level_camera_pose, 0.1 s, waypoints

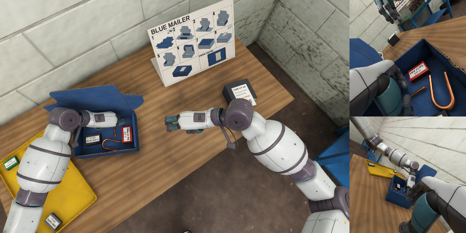R 18 805 229, -34 94 4, -93 -34 9, 59, tips 21 18 153, 30 98 154, 6 98 154. L -295 948 292, -3 99 16, -97 1 -26, 7, tips 24 -39 133, 26 -78 136, 9 -54 93. Base. Camera 978, 0 94 33, 100 0 0
R505701307466594504407466509059t500500500i500500500m500500500 L426737323497599516403501474007t500500500i500500500m500500500 B500500500

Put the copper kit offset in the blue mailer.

R505701307467594504406466509059t500501500 L421719321497599516403501475007
